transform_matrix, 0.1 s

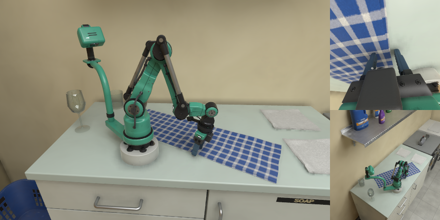R 168 -142 16, -8 19 -98, -96 -29 2, 41. Camera -315 -536 484, 57 69 -44, 77 -64 -2
matrix: 0.280 -0.957 -0.078 0.168 -0.937 -0.290 0.195 -0.142 -0.209 0.018 -0.978 0.016; gripper: 0.041

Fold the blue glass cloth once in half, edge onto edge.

matrix: 0.280 -0.957 -0.078 0.172 -0.937 -0.290 0.195 -0.141 -0.209 0.018 -0.978 0.016; gripper: 0.019
